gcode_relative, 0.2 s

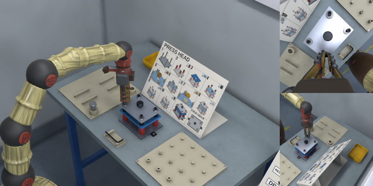R 622 -50 129, -1 0 -100, -87 -50 1, 9. Base. Camera -514 -1051 1470, 59 47 -65, 62 -79 -1

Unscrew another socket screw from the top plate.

G91 G1 X0.0 Y0.0 Z0.0 A-0.1 B0.0 C25.0 S7.2
